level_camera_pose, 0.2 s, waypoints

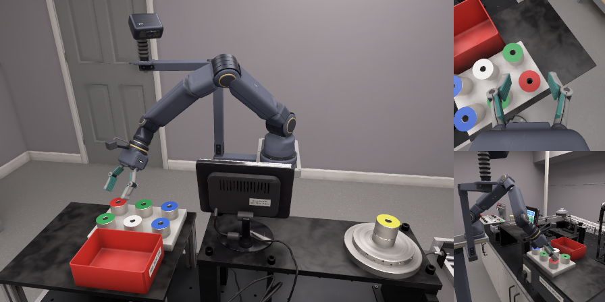R -329 521 807, -40 75 -53, -80 0 60, 69. Camera 565, 0 43 90, 100 1 0
R418630452460575447420500560069

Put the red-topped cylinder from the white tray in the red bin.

R417636451460575447420500560069
